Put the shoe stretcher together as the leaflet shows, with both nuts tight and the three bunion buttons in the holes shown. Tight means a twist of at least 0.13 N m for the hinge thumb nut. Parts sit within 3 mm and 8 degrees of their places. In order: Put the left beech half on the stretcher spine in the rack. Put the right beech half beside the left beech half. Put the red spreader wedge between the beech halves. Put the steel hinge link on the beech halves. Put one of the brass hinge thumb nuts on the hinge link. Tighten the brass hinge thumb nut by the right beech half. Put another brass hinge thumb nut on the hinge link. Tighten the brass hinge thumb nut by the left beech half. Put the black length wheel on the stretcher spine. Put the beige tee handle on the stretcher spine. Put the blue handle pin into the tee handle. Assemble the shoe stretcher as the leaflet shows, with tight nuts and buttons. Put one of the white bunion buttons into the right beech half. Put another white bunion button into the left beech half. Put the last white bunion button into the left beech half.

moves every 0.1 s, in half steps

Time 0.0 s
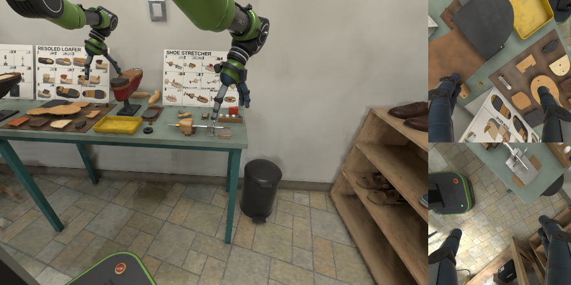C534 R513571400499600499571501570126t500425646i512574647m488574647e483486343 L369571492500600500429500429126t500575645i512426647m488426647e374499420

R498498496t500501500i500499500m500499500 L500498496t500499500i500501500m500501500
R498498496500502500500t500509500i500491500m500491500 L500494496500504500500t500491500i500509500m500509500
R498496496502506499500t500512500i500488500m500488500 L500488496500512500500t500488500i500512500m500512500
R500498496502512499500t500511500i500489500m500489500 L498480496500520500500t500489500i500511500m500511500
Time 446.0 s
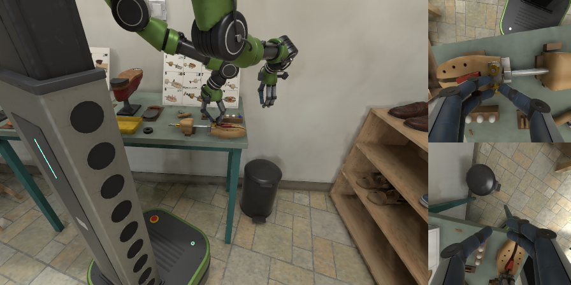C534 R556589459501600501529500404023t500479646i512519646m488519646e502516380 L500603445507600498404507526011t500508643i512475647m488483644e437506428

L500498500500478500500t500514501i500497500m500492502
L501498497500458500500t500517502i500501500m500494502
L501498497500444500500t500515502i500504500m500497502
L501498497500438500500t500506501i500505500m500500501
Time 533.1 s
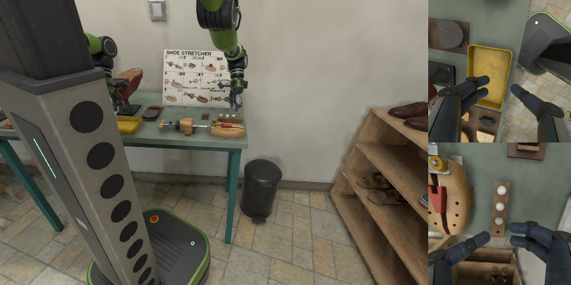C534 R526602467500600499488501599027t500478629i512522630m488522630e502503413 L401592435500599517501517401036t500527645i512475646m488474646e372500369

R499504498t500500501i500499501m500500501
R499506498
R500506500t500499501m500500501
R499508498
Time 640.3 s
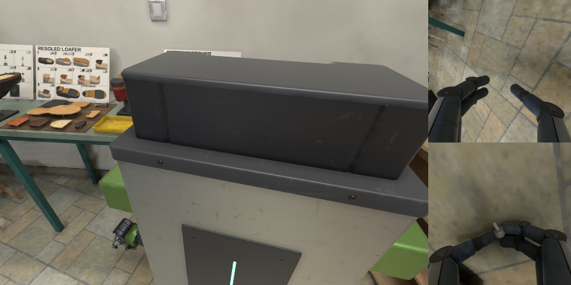C534 R594816436501600502444502417006t500486629i512513630m488506629e578708352 L385765392441579518580559506036t500527645i512475646m488474646e482710346

hold
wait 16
Rt500503499i500497499
hold
hold
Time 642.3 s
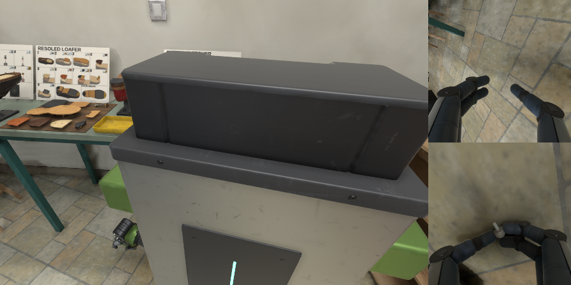C534 R594816436501600502444502417006t500487629i512513630m488506629e578708352 L385765392441579518580559506036t500527645i512475646m488474646e482710346

hold
hold
R500496500 L500496500
R500490500e500490500 L500490500e500490500
R500482500e501482502 L500482500e500482500
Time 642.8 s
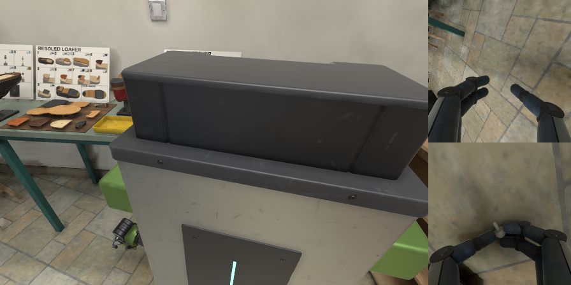C534 R594816435501600502444502417006t500487629i512513630m488506629e578708351 L385764392441579518580559506036t500527645i512475646m488474646e482710346

R500474500e499472503 L500474500e500472500
R500466500e501466502 L500466500e500466500
R500458500e500458500 L500458500e500458500
R500452500e500452500 L499452498e500452500
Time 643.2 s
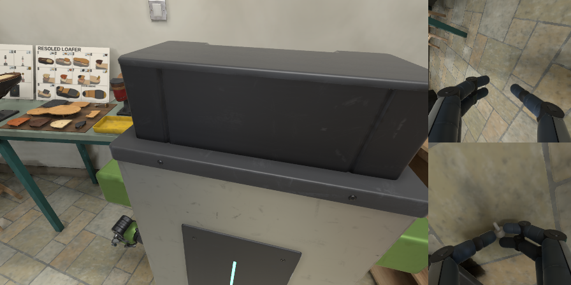C534 R594810436501600502444502417006t500487629i512513630m488506629e578702352 L385759392441579518580559506036t500527645i512475646m488474646e482704346

R500446500e500450496 L499446498e500450500
R500438500e499452489 L500438500e500450500
R500440500e500452491 L500440500e500450500
R500444500e499452494 L500444500e500450500
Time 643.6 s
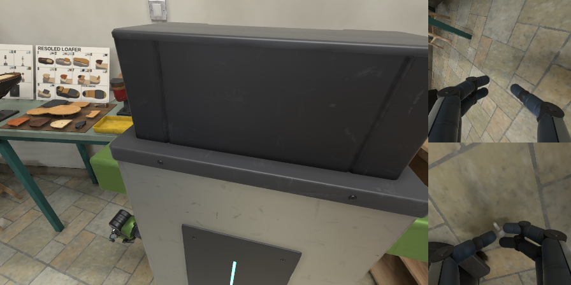C534 R594800436501600502444502417006t500487629i512513630m488506629e577693350 L385748392441579518580559506036t500527645i512475646m488474646e482695346

R500450500e499452498 L502448499e500450500
R500450500e499452498 L500450500e500452500
R499452498e500452500 L502454499e500452500
R499452498e500452500 L499452498e500452500
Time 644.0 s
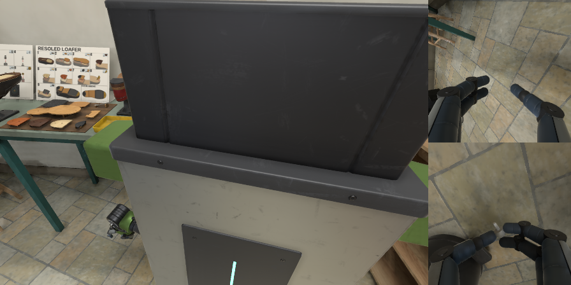C534 R594791436501600502444502417006t500487629i512513630m488506629e577685350 L385740392441579518580559506036t500527645i512475646m488474646e482687346

R499454498e501450502 L499452498e500452500
R500450500e500450500 L499450498e500450500
R500448500e499450498 L500448500e500450500
R500448500e500450500 L500448500e500450500
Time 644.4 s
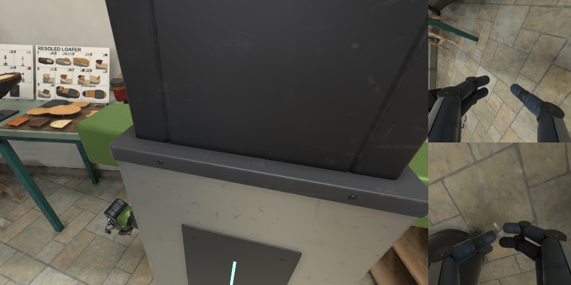C534 R594782436501600502444502417006t500487629i512513630m488506629e577676350 L385731392441579518580559506036t500527645i512475646m488474646e482678346

R502450499e500450500 L500450500e500450500
R502452499e501450502 L500452500e500450500
R500452500e501450502 L502452499e500450500
R500448500e499450498 L502448499e500450500
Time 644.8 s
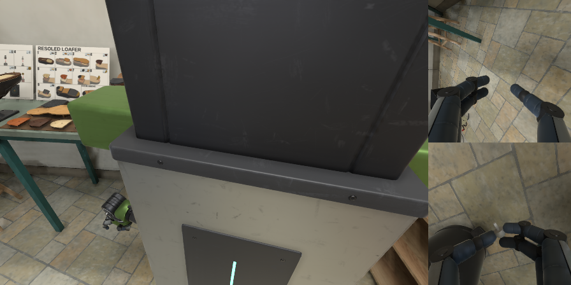C534 R594773436501600502444502418006t500487629i512513630m488506629e577667350 L385722392441579518580559506036t500527645i512475646m488474646e482669346

R500448500e499450498 L501448497e500450500
R500448500e500450500 L499450498e500450500
R500452500e501450502 L499452498e500450500
R500450500e501450502 L500452500e500450500
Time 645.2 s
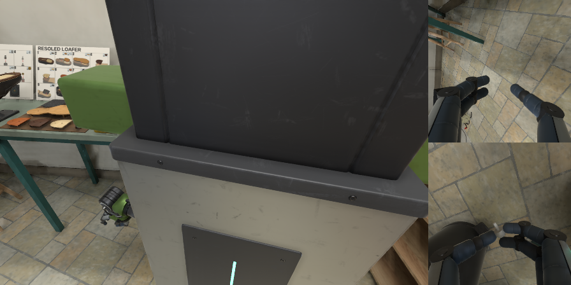C534 R594764436501600502444502417006t500487629i512513630m488506629e577658350 L385713392441579518580559506036t500527645i512475646m488474646e482660346

R500448500e499450498 L500448500e500450500
R500448500e499450498 L500448500e500450500
R499450498e500450500 L500448500e500450500
R499448498e500450500 L499448498e500450500
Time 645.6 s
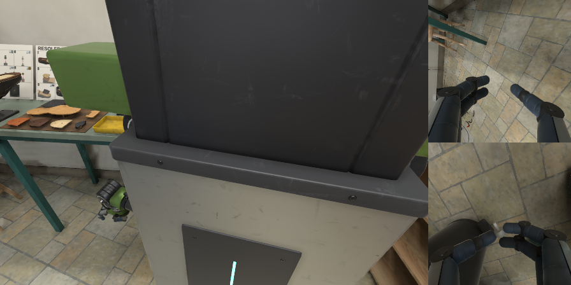C534 R594755436501600502444502417006t500487629i512513630m488506629e577649350 L385704392441579518580559506036t500527645i512475646m488474646e482651346

R500450500e500450500 L499450498e500450500
R502452499e501450502 L499452498e500452500
R502452499e500452500 L502450499e500452500
R500452500e500452500 L502452499e500452500
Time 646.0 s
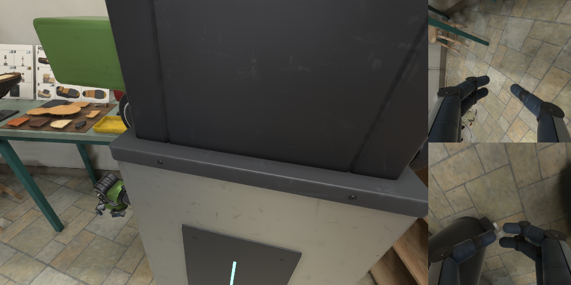C534 R594746436501600502444502417006t500487629i512513630m488506629e577640350 L385695392441579518580559506036t500527645i512475646m488474646e482642346

R500450500e500452500 L502452499e500452500
R499450498e500452500 L499452498e500452500
R500450500e500450500 L499450498e500450500
R499450498e500450500 L499448498e500450500
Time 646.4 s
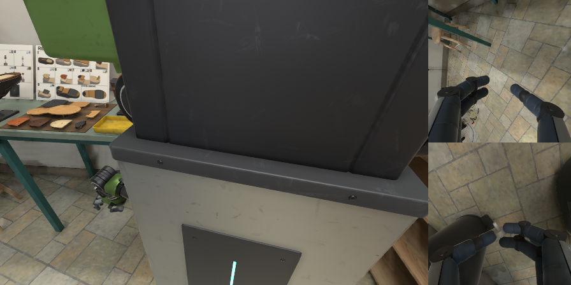C534 R594738436501600502444502417006t500487629i512513630m488506629e577632350 L385687392441579518580559506036t500527645i512475646m488474646e482634346

R500450500e500450500 L500448500e500450500
R500450500e500450500 L500450500e500450500
R500450500e500450500 L500450500e500450500
R500450500e501450502 L501452497e500450500
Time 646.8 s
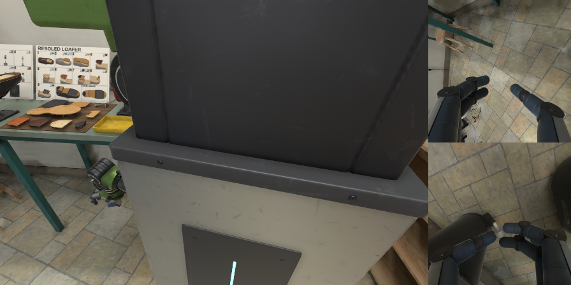C534 R594729436501600502444502417006t500487629i512513630m488506629e577623350 L385678392441579518580559506036t500527645i512475646m488474646e482625346

R502450499e500450500 L501450497e500450500
R501452497e501450502 L501452497e500450500
R501456497e501448506 L500456500e500450500
R499462498e501448513 L500464500e500452500
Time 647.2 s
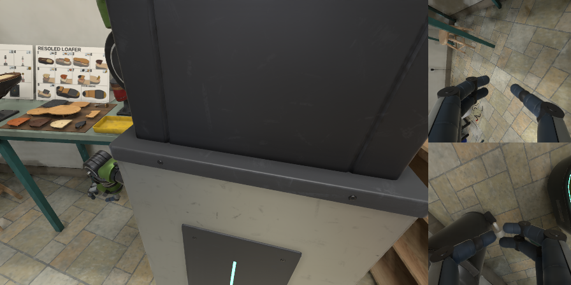C534 R594720435501600502444502418006t500487629i512513630m488506629e577614351 L385669392441579518580559506036t500527645i512475646m488474646e482616346

R500470500e501460511 L500472500e500462500
R500478500 L499478498
Re500488500 Le500488500
hold
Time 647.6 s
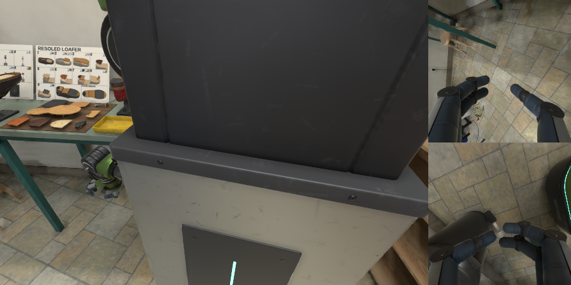C534 R594717435501600502444502417006t500487629i512513630m488506629e578609352 L385665392441579518580559506036t500527645i512475646m488474646e482611346

hold
R500498500
hold
hold
R499482498501498502500
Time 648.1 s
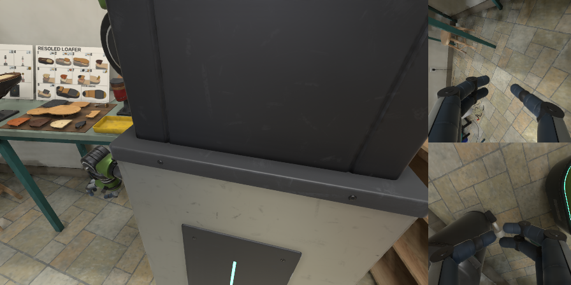C534 R594716436501600502444502417006t500487629i512513630m488506629e578608352 L385665392441579518580559506036t500527645i512475646m488474646e482610346

R499466498502498504500
R497446499503500505500
R495432498502500508500
R493418499502500510500
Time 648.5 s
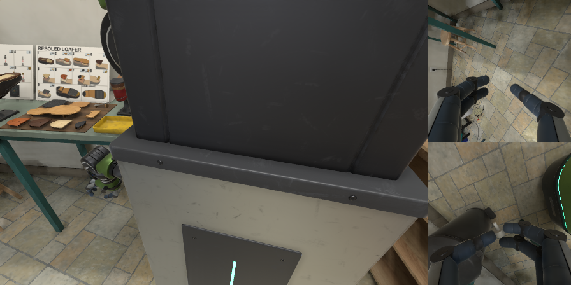C534 R593706436498600503444501417006t500487629i512513630m488506629e577610345 L385665392441579518580559506036t500527645i512475646m488474646e482610346

R493410499501498513500
R492408497501498513500
R492406497501498513500
R491406500503498512500
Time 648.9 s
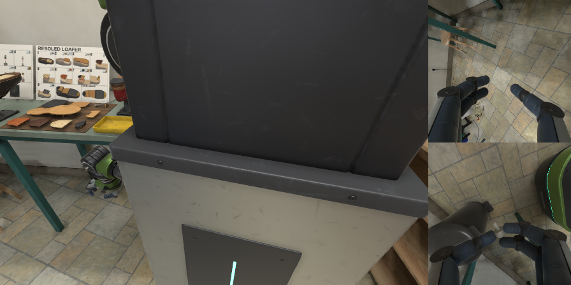C534 R591690435490599504445498417006t500487629i512513630m488506629e577611336 L385665392441579518580559506036t500527645i512475646m488474646e482610346

R491404504504498514500
R491404504504498518500
R490404502504498522500
R489406501504498527500
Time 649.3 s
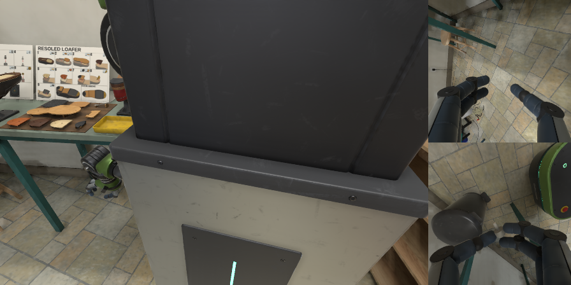C534 R589673436479598507446494416006t500487629i512513630m488506629e577611333 L385665392441579518580559506036t500527645i512475646m488474646e482610346

R487406500504498527500
R484408499505498529500
R482408499506498528500
R481410498506498528500
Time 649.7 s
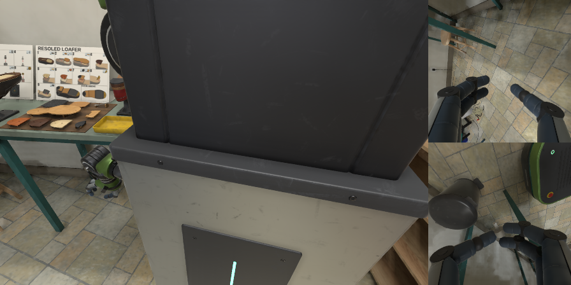C534 R586656436463592510448488415006t500487629i512513630m488506629e577611332 L385665392441579518580559506036t500527645i512475646m488474646e482610346

R482410499506498526500
R482408499504496527500
R481408498505496529500
R479408499505496531500
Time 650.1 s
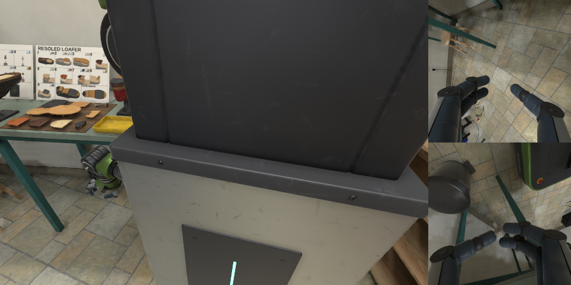C534 R582640436448584512452483414006t500487629i512513630m488506629e578611334 L385665392441579518580559506036t500527645i512475646m488474646e482610346

R479408499505498531500
R478408499505498531500
R475408498506498528500
R471410498507496530500
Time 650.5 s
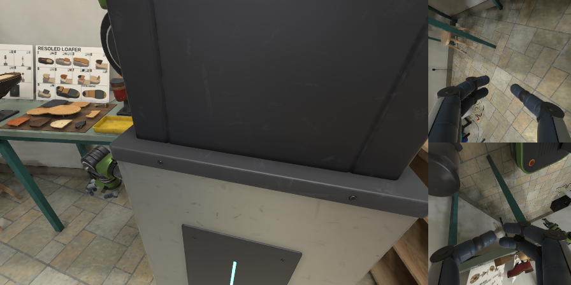C534 R578623437433573515457478412006t500487629i512513630m488506629e580611337 L385665392441579518580559506036t500527645i512475646m488474646e482610346

R468412497505496531500
R463418497506496532500
R458422500505498531500
R449426504506498526500
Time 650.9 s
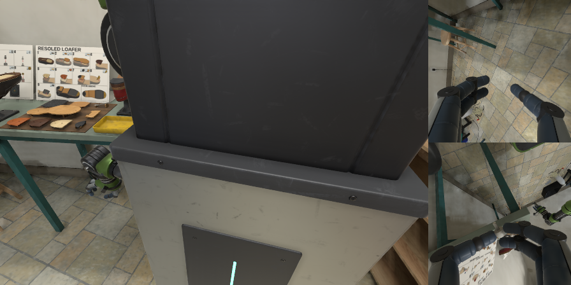C534 R570609437421559516463474411006t500487629i512513630m488506629e581610340 L385665392441579518580559506036t500527645i512475646m488474646e482610346

R441430505504498522500
R432438510505498520500
R426448512504498518500
R419468511504498514500
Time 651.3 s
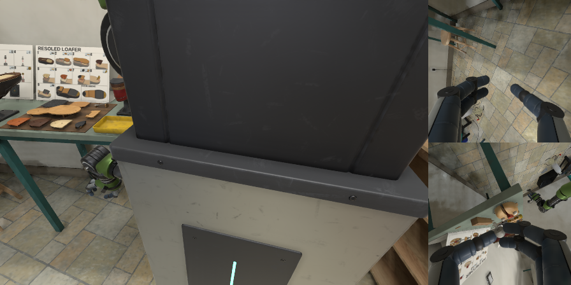C534 R558598439414549516467472410006t500487629i512513630m488506629e580610342 L385665392441579518580559506036t500527645i512475646m488474646e482610346

R413486507502498510500
R408498505
R407500504
R407502504
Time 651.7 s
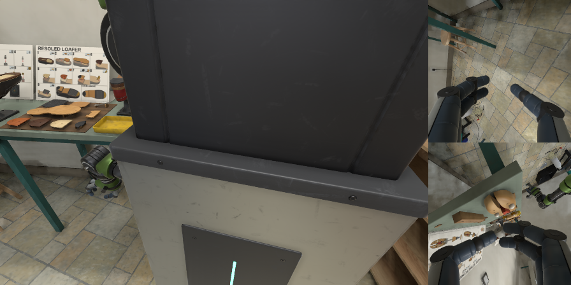C534 R541597440413546515469471409006t500487629i512513630m488506629e577610342 L385665392441579518580559506036t500527645i512475646m488474646e482610346

R410504502
R417514501
R430522502t500503498i500496499m500499500
R452532500 L502498499
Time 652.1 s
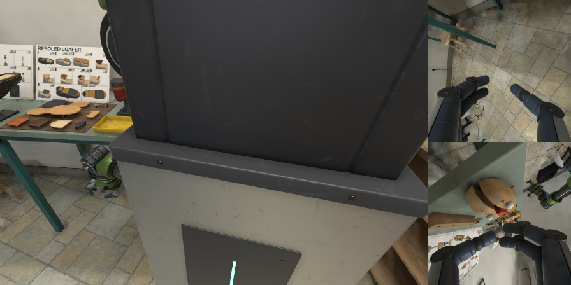C534 R527600441413546515469471409005t500487629i512513631m488505629e575610341 L385665392441579518580559506036t500527645i512475646m488474646e482610346

R471532500
R488524499
hold
R501502497
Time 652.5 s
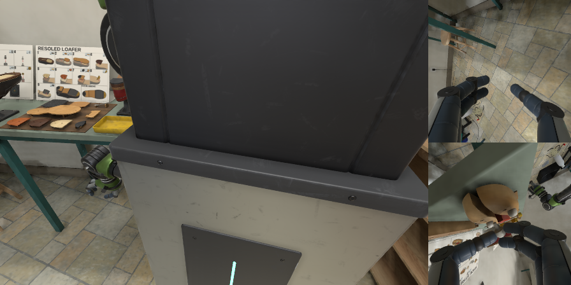C534 R524604441412546516469471409005t500488629i512514631m488505629e574611339 L385665392441579518580559506036t500527645i512475646m488474646e482610346

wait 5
R500498496
hold
hold
R501498497
hold
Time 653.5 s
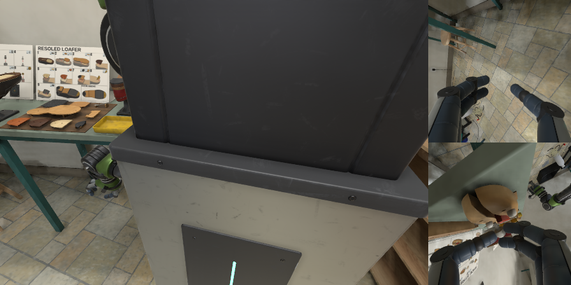C534 R524604441413546516469471409005t500488629i512514631m488505629e574611338 L385665392441579518580559506036t500527645i512475646m488474646e482610346

Rt500502500i500495498
hold
R501500497 L499500498
R501502497 L499502498
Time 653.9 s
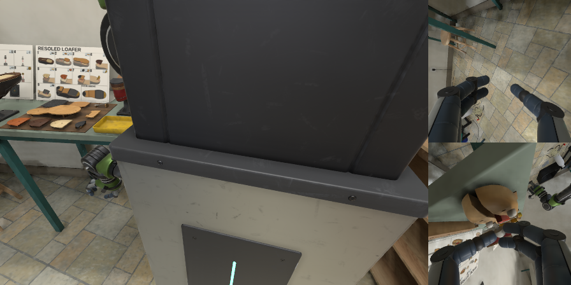C534 R524604441413546516469471409005t500487630i512513631m488505629e574611338 L385665392441579518580559506036t500527645i512475646m488474646e482610346

R501506497e500508500 L499506498e500508500
R502508499 L501508497
R502508499e500512500 L502508499e500512500
R501508497 L502508499
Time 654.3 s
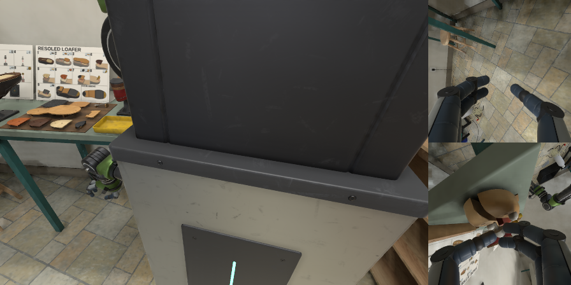C534 R525606441413546516469471409005t500487630i512513631m488505629e574612338 L385667392441579518580559506036t500527645i512475646m488474646e482612346

R499508498e500512500 L500508500e500512500
R499508498 L499508498
R499506498 L499506498
R501504497e500506500 Le500506500
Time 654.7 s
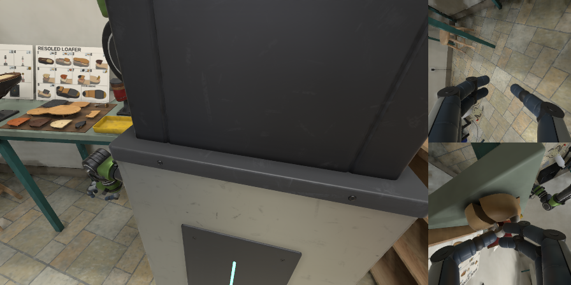C534 R524607441413546516469471409005t500487630i512513631m488505629e574613338 L385668392441579518580559506036t500527645i512475646m488474646e482613346

L501502497
hold
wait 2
Rt500502499i500497498
Rt500501500i500499500
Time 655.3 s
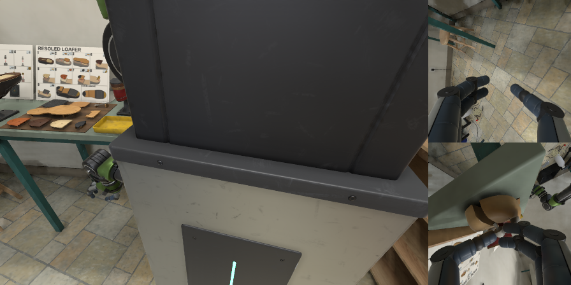C534 R524607441413546516469471409005t500487630i512513631m488505629e574614338 L385668392441579518580559506036t500527645i512475646m488474646e482614346

Rt500499500i500501500m500501500
Rt500497500i500502500m500503500
Rt500496500i500504500m500504500
Rt500494499i500505499m500508500
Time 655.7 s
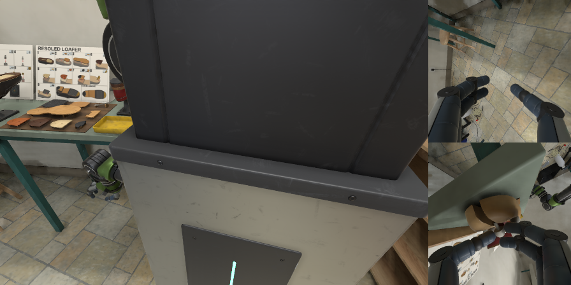C534 R524607441413546516469471409010t500485630i512515632m488507629e574614338 L385669392441579518580559506036t500527645i512475646m488474646e482614346

Rt500496500m500510501
Rt500498500i500501499
hold
hold
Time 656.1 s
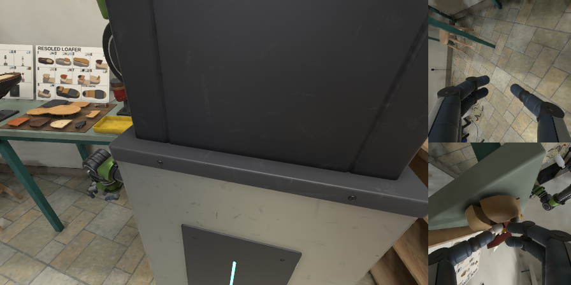C534 R524607441413546516469471409020t500481630i512518631m488516630e574614338 L385669392441579518580559506036t500527645i512475646m488474646e482614346

Ri500499500m500501500
Rm500501500
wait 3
R501494497 L500494500
R501486497e500488500 L500486500e500488500
R501474497e500476500 L500474500e500476500
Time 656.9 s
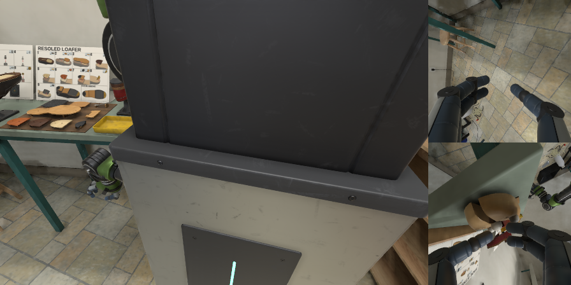C534 R524606441413546516469471409020t500481630i512518631m488517630e574614338 L385667392441579518580559506036t500527645i512475646m488474646e482613346

R499464498e499464498 L501466497e500464500
R499458498e499458498 L501458497e500456500
R502450499e500452500 L501450497e500452500
R502442499e499450503 L499440498e500450500
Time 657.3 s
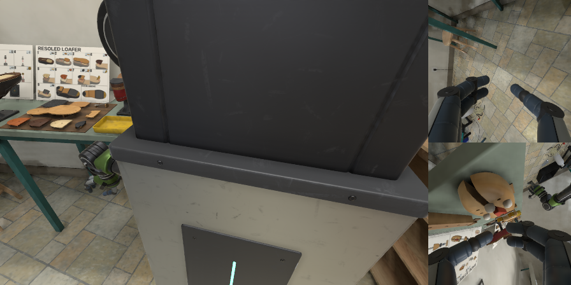C534 R524598441413546516469471409020t500481630i512518631m488517630e574606338 L385659392441579518580559506036t500527645i512475646m488474646e482606346

R501438497e500450504 L499438498e500450500
R501440497e499450503 L499440498e500450500
R501446497e500450500 L502446499e500450500
R501448497e500450500 L502450499e500450500
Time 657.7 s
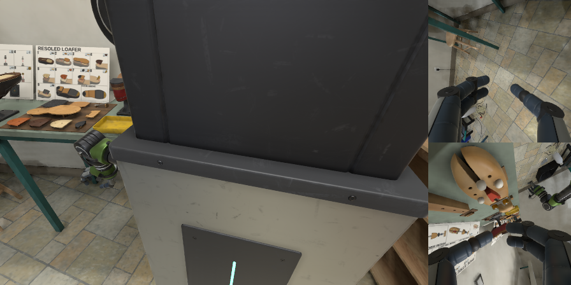C534 R525588441413546516469472409020t500481630i512518631m488517630e574597339 L385649392441579518580559506036t500527645i512475646m488474646e482597346

R499448498e500450500 L502450499e500450500
R499448498e500450500 L501448497e500450500
R499450498e499450498 L499450498e500450500
R501448497e499450498 L499448498e500450500
